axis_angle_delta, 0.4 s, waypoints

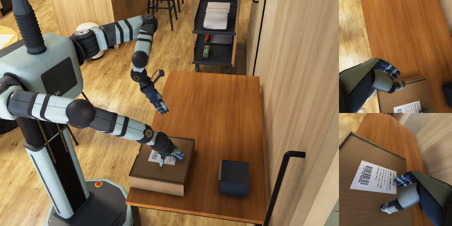R 522 97 893, -16 -12 -98, 28 95 -16, 66, tips 12 0 105, 18 79 105, 3 79 106, -10 79 102. L 403 286 980, 80 -27 -54, 34 -56 76, 18, tips 12 -24 105, 17 -55 105, 3 -54 105, -11 -55 102. Base. Camera 977 -616 1869, -40 65 -65, 87 50 -4

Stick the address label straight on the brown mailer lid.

right position: 0.0 -0.1 -0.1; rotation: -0.78 0.58 -0.23 0.3; gripper: 6.7; thumb: 0.0 0.1 0.0; index: 0.0 -0.1 0.0; middle: -0.1 0.2 0.0; ring: 0.0 0.0 0.0
left position: 0.1 0.5 0.3; rotation: 0.85 -0.26 -0.46 1.2; gripper: 1.8; thumb: 0.0 0.1 0.0; index: 0.1 0.0 0.0; middle: 0.0 -0.1 0.0; ring: 0.0 0.0 0.0
base: 0.0 0.0 0.0
